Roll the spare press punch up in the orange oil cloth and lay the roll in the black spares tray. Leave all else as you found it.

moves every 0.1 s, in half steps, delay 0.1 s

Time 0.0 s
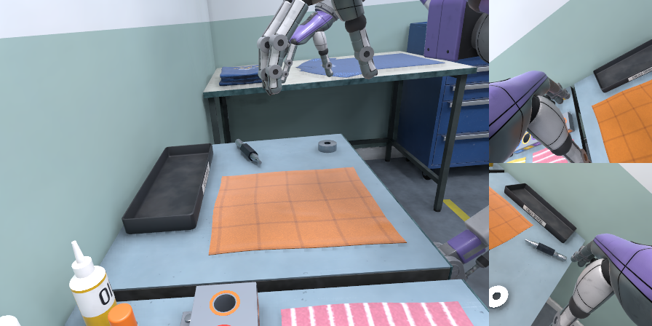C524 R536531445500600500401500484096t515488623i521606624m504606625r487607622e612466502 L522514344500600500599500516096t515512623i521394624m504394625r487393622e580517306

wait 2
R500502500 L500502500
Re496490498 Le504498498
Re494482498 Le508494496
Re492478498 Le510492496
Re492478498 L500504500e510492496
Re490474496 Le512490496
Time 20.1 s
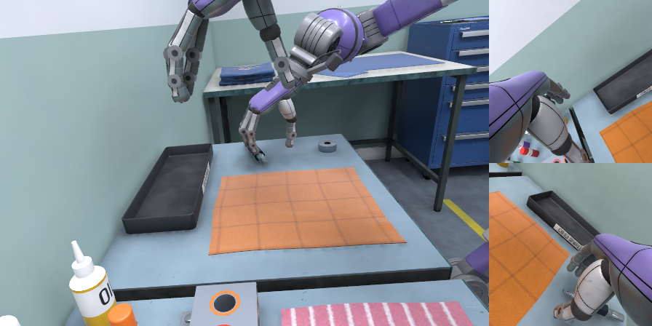C524 R510558407500600500402500482057t515511625i521583625m504583625r488584622e579513471 L498514342500600500600500498096t515512623i521394624m504394625r487393622e562500287

R474506561500490500500
R477504554500492500500
R480504547500492500500
R482504541500494500500
R491502524
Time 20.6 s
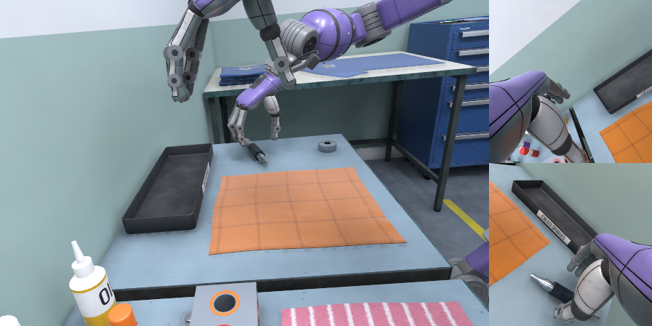C524 R504559421500600500403500474057t515511625i521583625m504583625r488584622e584509478 L498514342500600500600500498096t515512623i521394624m504394625r487393622e562500287

hold
hold
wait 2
R500506500
R500512500
R498518498
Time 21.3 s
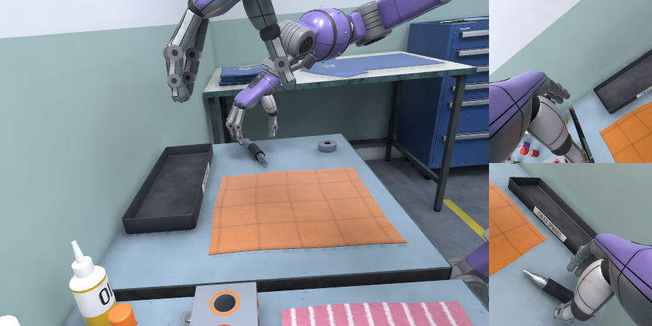C524 R504559423500600500404500474057t515511625i521583625m504583625r488584622e584508479 L498514342500600500600500498096t515512623i521394624m504394625r487393622e562500287

R498518498
R498520500
R498522500
R498522500
R498520500
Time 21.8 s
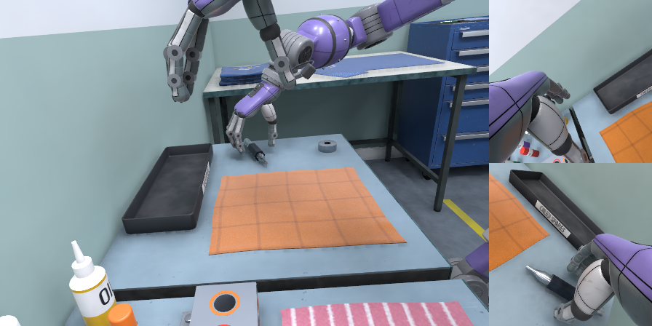C524 R503565423500600500404501474057t515511625i521583625m504583625r488584622e584511477 L498514342500600500600500498096t515512623i521394624m504394625r487393622e562500287

R498516500
R500514500
R500508500
hold
hold
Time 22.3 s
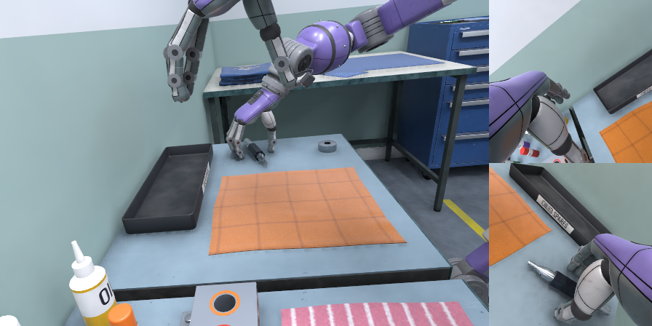C524 R503568423500600500404500474057t515511625i521583625m504583625r488584622e585512477 L498514342500600500600500498096t515512623i521394624m504394625r487393622e562500287

Rt500507500i500495500m500495500r500495500
hold
Rr500495500
Rt500505500i500495500m500495500r500495500
Rt500505500i500495500m500495500r500495500
R500504500i500495500m500495500r500495500
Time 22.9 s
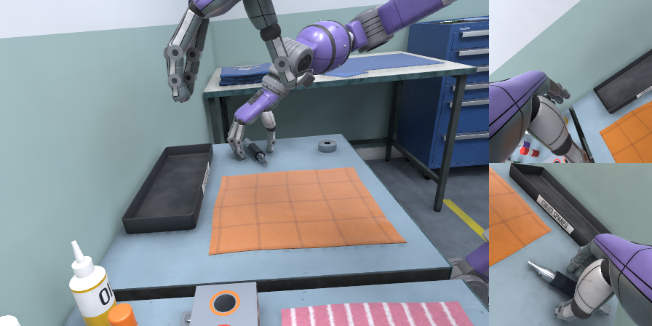C524 R503568423500600500404500474049t515515625i521579625m504577625r488578622e585512477 L498514342500600500600500498096t515512623i521394624m504394625r487393622e562500287

Rt500505499i500495500m500495500r500495500
Rt500506499i500494500m500495500r500495500
Rt500505500m500495500r500495500
Rt500504500i500494500m500495500r500495500
Rt500504500i500493499m500495500r500495500
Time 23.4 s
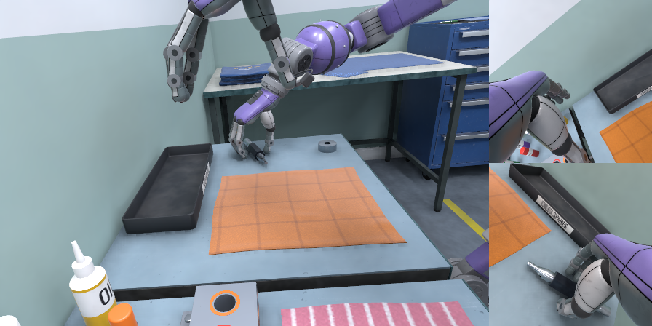C524 R502568423500600500404500474036t515521624i521575626m504569625r488570622e584512477 L498514342500600500600500498096t515512623i521394624m504394625r487393622e562500287

Rt500505500i500493499m500495500r500495500
Rt500504500i500493499m500495500r500495500
Rt500505500i500495500m500499500r500499500
R502504500500500500500t500505500i500496501m500501500
Rt500506500i500496501
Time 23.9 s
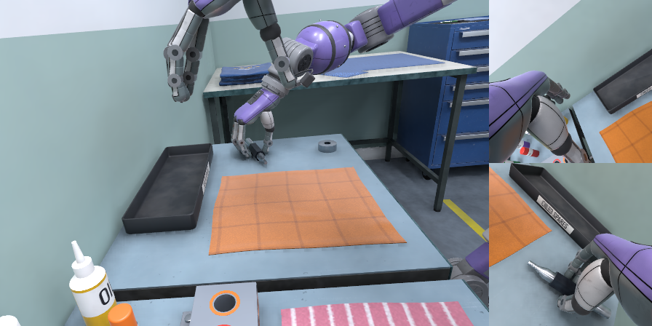C524 R503568423500600500404500474025t515525625i521566625m504563626r488564622e585512477 L498514342500600500600500498096t515512623i521394624m504394625r487393622e562500287

Rt500507500i500494500
R500504502t500502499i500492499
Rt500502499i500491499
Rt501515496i499491497m500496498r500498499
Rt502528491i499486494m501493497r500496499
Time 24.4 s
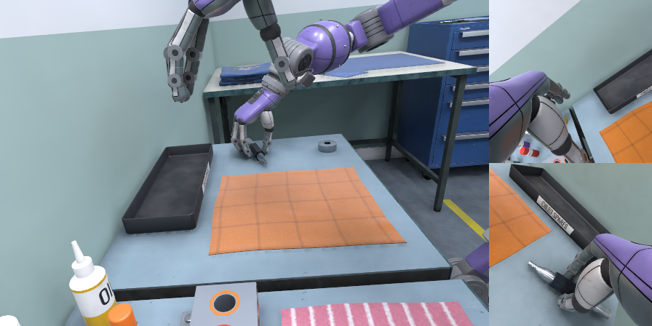C524 R503568423500600500404500474023t515526625i522562627m504565626r488564622e585512477 L498514342500600500600500498096t515512623i521394624m504394625r487393622e562500287

Rt504536486i499481492m501491497r500496499
Rt503532487i499480492r500496499
Rt502520491m500493497r500493498
Rt501511496m500498499r501492497
Rt500504500i498491497m500501501r501493498
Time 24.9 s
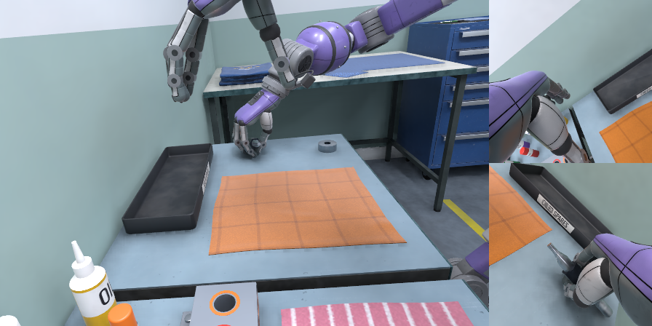C524 R503568423500600500404500474000t516546619i522554623m505555622r488561621e585512477 L498514342500600500600500498096t515512623i521394624m504394625r487393622e562500287

Rt500504499
R500494500t500505499i499490497m500500501e497490503
R500488500t501507498m500498500r500497499
R500478500t501509497i499489496
R500470498t501508497i499491496r500497499
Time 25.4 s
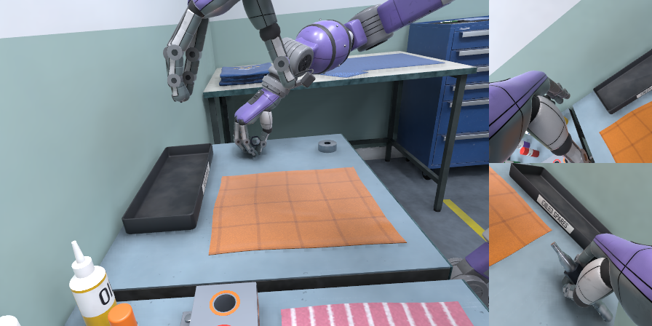C524 R503568423500600500404500474000t515543622i521552624m505555623r488556620e584511477 L498514342500600500600500498096t515512623i521394624m504394625r487393622e562500287

R503462493t502510496i499490496r500496499
R506466490t502513495i499488495m500499499r500496498
R505478493t503515493i499487494m500498499r500495498
R502492498500502500500t503516492i499486493
Rt503517492i500484493m500497499
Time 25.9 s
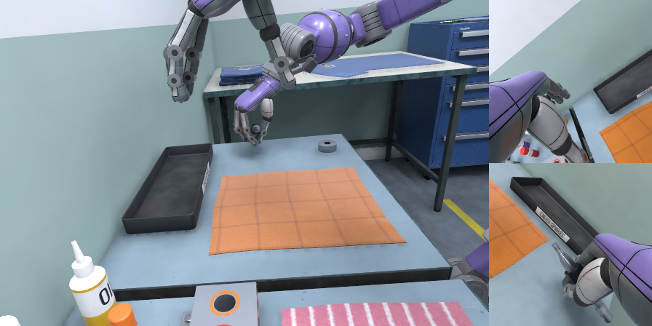C524 R504560422500600500404500474000t515544621i520552624m505553622r488555620e584509478 L498514342500600500600500498096t515512623i521394624m504394625r487393622e562500287

Rt503516493
R502496498r501496499
R504494489t505517493i503483492m500497499
R507492478500502500500
R512490471500504500500r500496498
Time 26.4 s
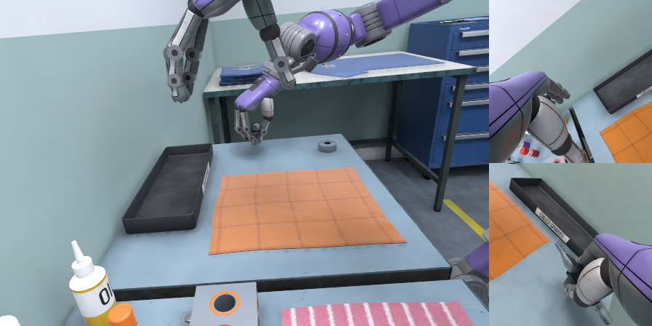C524 R504560421500600500403500475000t514544621i518552624m504552622r488553620e584509478 L498514342500600500600500498096t515512623i521394624m504394625r487393622e562500287

R514490468500504500500t503518492
R513488466500504500500
R515490464502506500500
R516494462
R517498457500504500500
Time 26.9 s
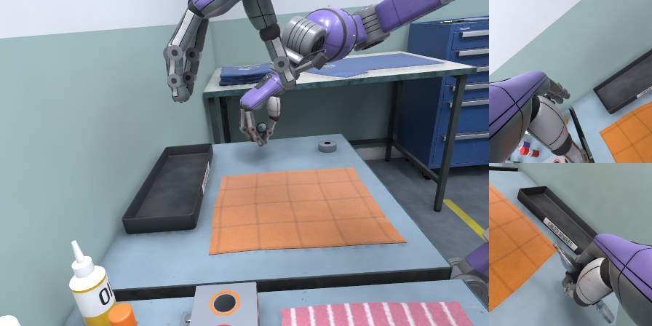C524 R508558412500600500402500479000t514544621i520552624m504552622r488553620e581511474 L498514342500600500600500498096t515512623i521394624m504394625r487393622e562500287

R521498454500504500500t504517493
R521498454500506500500r501496498
R522500452500506500500m500497499e482510473
R522500450500506500500
R519498449500504500500i499483492
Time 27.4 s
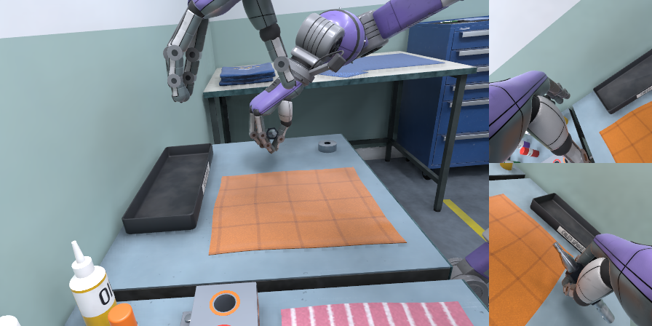C524 R512558401500600500401500483000t514544622i520552624m504552622r488553620e578514469 L498514342500600500600500498096t515512623i521394624m504394625r487393622e562500287

R520498451502504500500
R520500451502506500500
R522500450500506500500t503518492i498485493
R520500451500506500500
R520500453500506500500i499483492
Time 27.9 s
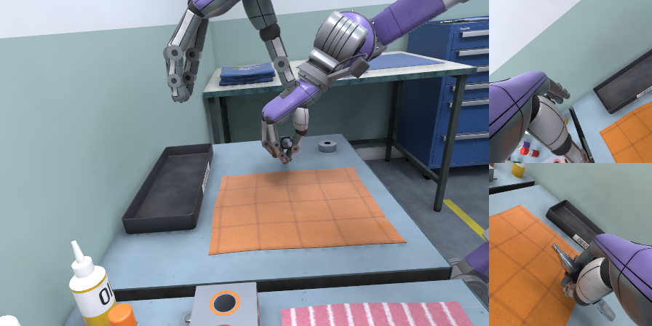C524 R518558386500600500401500488000t514544622i518552624m504551623r488552619e573520457 L498514342500600500600500498096t515512623i521394624m504394625r487393622e562500287

R520500453t505518492i502481491e486508462
R521500454500504500500r500498499e486506462
R519502457500506500500i500483492m500497499
R518508459500506500500t504519492i498485493
R517512464
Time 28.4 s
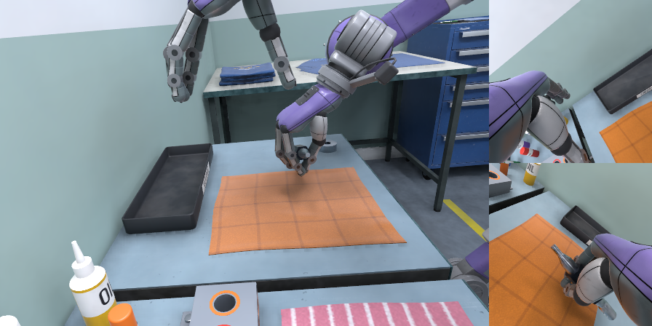C524 R523559375500600500400500493000t514544622i522550624m504551623r488552619e570522449 L498514342500600500600500498096t515512623i521394624m504394625r487393622e562500287

R515516468502504500500t505519492i499483492
R512518473i501481491
R509520477500502500500m501497498
R505524487i498484492
R505526493i499483491
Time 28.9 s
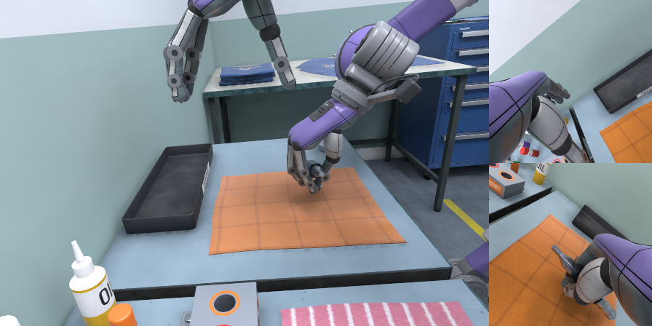C524 R526564367500600500400500496000t514544622i520551625m504551623r488552619e570526440 L498514342500600500600500498096t515512623i521394624m504394625r487393622e562500287

R501516496i499482491
hold
R500498500i498484492
hold
R500500502500502500500t504515494i498488495m500497499
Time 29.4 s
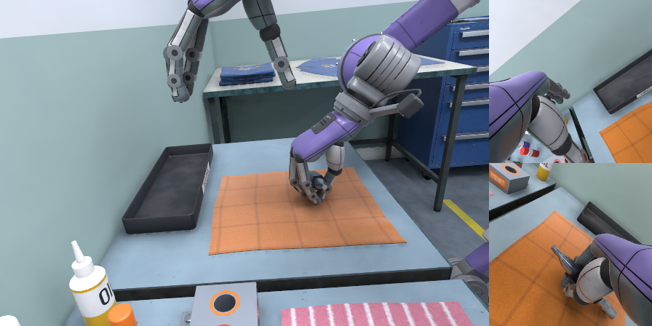C524 R526567366500600500400500496000t514544622i522550624m505551622r488552619e571527440 L498514342500600500600500498096t515512623i521394624m504394625r487393622e562500287

Rt501505498i500496498m500499499r500499500
Rt500499500i501500500m500501500r500501500
Rt500499500i500501500m500502500r500501500
Rt500498500i500501500m500502500r500502500
Rt500498500i500502499m500503500r500502500
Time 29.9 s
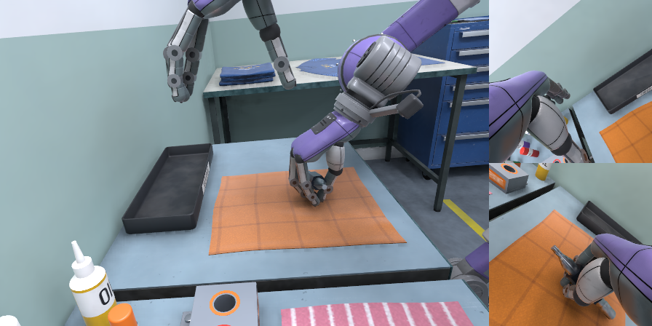C524 R526567366500600500400500497000t514542623i523552625m505552623r488554620e571527440 L498514342500600500600500498096t515512623i521394624m504394625r487393622e562500287

Rt500495500i500507500m500505501r500505500
Rt500493501i500509500m500506502r500507500
Rt501492501i499509500m500506502r500508501
Rt501494501i499506500m499504501r500506501
Rt501496500i498503500r500503501
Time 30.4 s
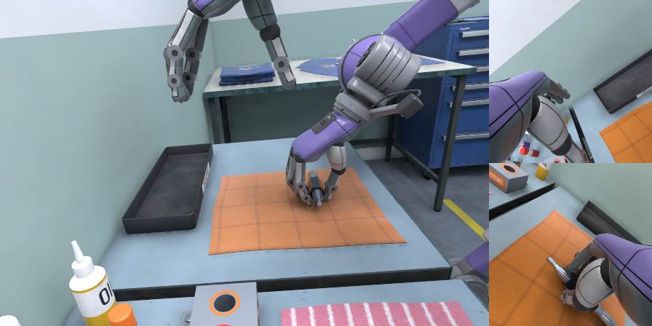C524 R526567366500600500400500497017t515531624i522563625m505561625r488564621e571527440 L498514342500600500600500498096t515512623i521394624m504394625r487393622e562500287

Rt500502500i498503500r500499500
Rt500511498i499498499m500498499r500493500
Rt501520495i500492498m501495498
Rt502527491i500485496m501491497
Rt501522492i500487496m500492497r500497499
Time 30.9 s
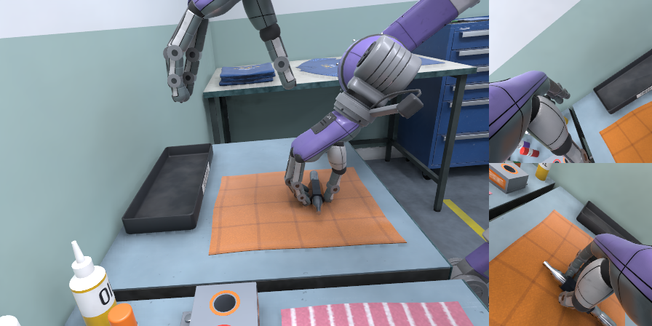C524 R526567366500600500400500497019t516531625i521566625m504563626r488561622e571527440 L498514342500600500600500498096t515512623i521394624m504394625r487393622e562500287

Rt500506498i500497499m500498499r500500499
Rt499486504i500509502m499506502r500503500
Rt499483504i500510502m500508502r500503500
Rt499489502i500507501m500505501r500503500
Rt500495500i500504500m500503500r500503500
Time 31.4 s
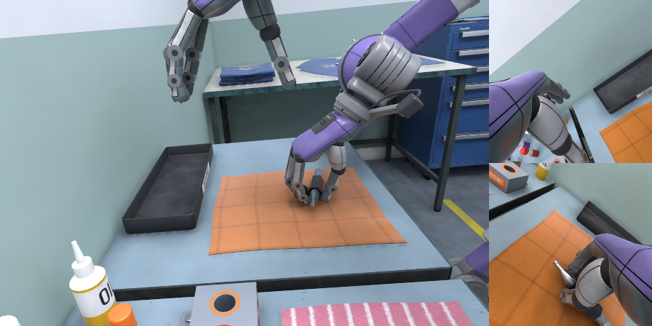C524 R526567366500600500400500497019t516531624i521566625m504564626r488562622e571527440 L498514342500600500600500498096t515512623i521394624m504394625r487393622e562500287

Rt500497500r500503500
Ri499500500m500501499
Rt500498500i500499500m500502499r500504500
Ri500498501
Rm500501500
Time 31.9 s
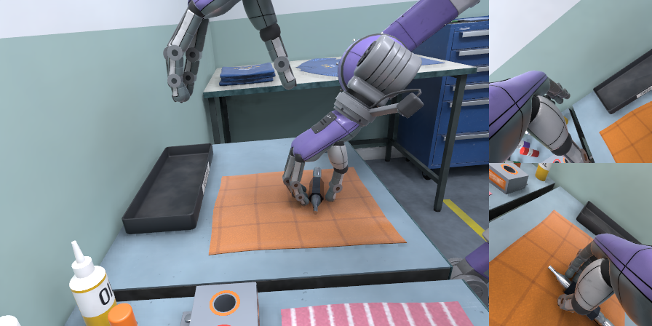C524 R526567366500600500400500497028t515526624i520569625m504568625r488566621e571527440 L498514342500600500600500498096t515512623i521394624m504394625r487393622e562500287

hold
Ri501500500
Rt500497500i500503500m500502500r500503500
R500498502500502500500t500493500i500508500m500506500r500507500
R501496504500504500500i500507500
R502494510500510500500
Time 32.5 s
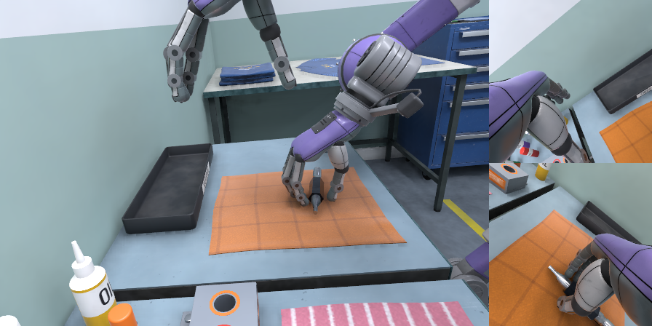C524 R526567366500600500400500497034t515522624i521571626m504571625r488572622e571527440 L498514342500600500600500498096t515512623i521394624m504394625r487393622e562500287

R503496516500516500500e500498502
R502498520500520500500
R503498522500522500500
R505500523500522500500
R505502523500520500500
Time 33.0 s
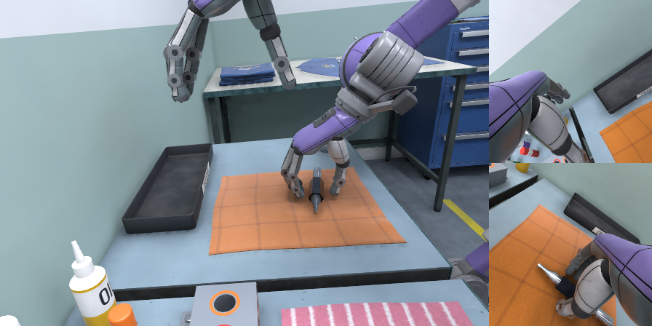C524 R527566371500600500401500514042t515518624i521575626m504575625r488576622e572528441 L498514342500600500600500498096t515512623i521394624m504394625r487393622e563500287

R502506518500514500500
R501506512502508500500
R501504506
hold
hold
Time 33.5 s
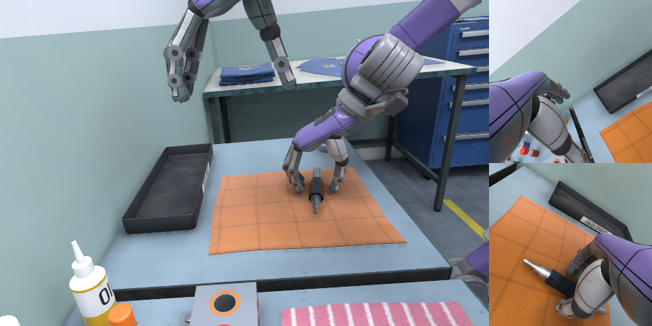C524 R528567375500600500403500523042t515518624i521575626m504575625r488576622e573529441 L498514342500600500600500498096t515512623i521394624m504394625r487393622e563500287

hold
Rt500507500i500494500m500495500r500494500
Rt500512500i500488500m500489500r500489500
Rt500509500i500491500m500491500r500491500
Rt500507499i500496499m500498500r500494500
Rt501514496i499493498m501498499r500496500
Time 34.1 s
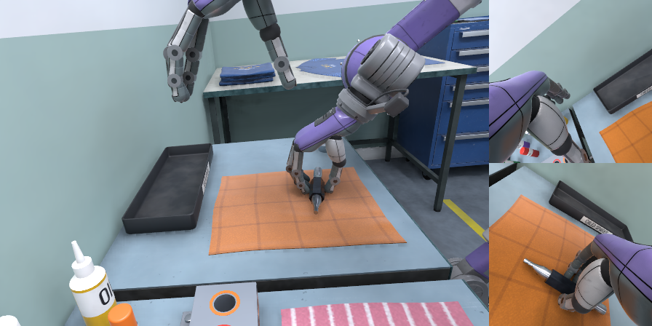C524 R528567375500600500403500523024t515527625i521566626m504566625r488566622e573529441 L498514342500600500600500498096t515512623i521394624m504394625r487393622e563500287

Rt502523492i499488496m501495498
Rt502522492i499487496m500494497
Rt502522492i500485495m500492497r500496499
hold
Rr500496499
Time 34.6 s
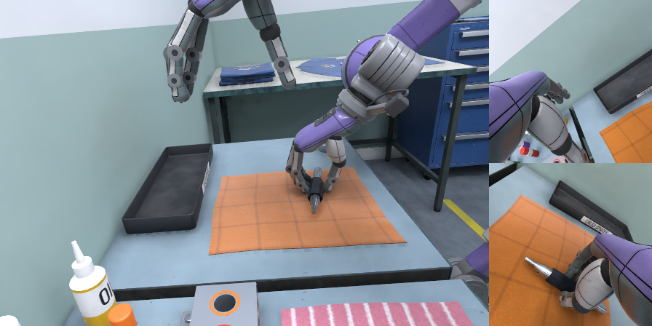C524 R528567375500600500403500523021t516531624i521566625m504566625r487563622e573529441 L498514342500600500600500498096t515512623i521394624m504394625r487393622e563500287

Rt502522492
R500498500
R500496500
R500492500
R500490500
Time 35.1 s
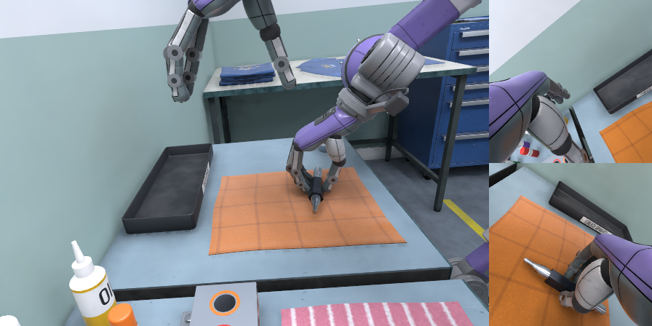C524 R528566375500600500403500523019t516531623i521565625m504565625r487560621e573529441 L498514342500600500600500498096t515512623i521394624m504394625r487393622e563500287

R498490500
Rt501522493i499485496m500493498r501498500
hold
hold
hold
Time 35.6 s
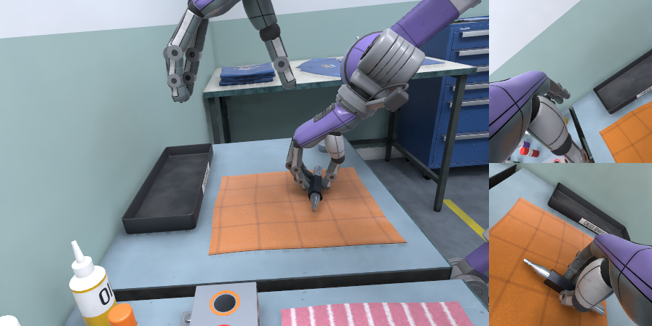C524 R528565375500600500403500523018t516532624i521564625m504565625r488560621e573529441 L498514342500600500600500498096t515512623i521394624m504394625r487393622e563500287

R502496498500498500500t501517494i499489497m500495498
R501494494500494500500t500515495i499491497
R499492488500488500500t500513495i499492497m500496498
R499494486500482500500t500512496i500491497m500496499
R497496484498480500500r500499500
